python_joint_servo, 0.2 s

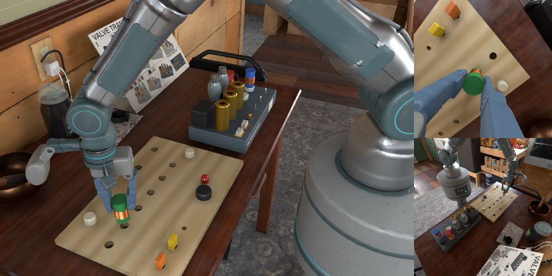R joints -39 45 97 0 38 87, 481 365 90, 0 0 -100, 73 68 0, 32. Torso joints 184. Camera -32 693 696, 48 -64 -59, -80 -60 0
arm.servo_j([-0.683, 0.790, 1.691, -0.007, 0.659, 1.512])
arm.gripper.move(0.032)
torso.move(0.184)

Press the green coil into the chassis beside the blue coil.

arm.servo_j([-0.675, 0.745, 1.707, -0.007, 0.687, 1.503])
arm.gripper.move(0.000)
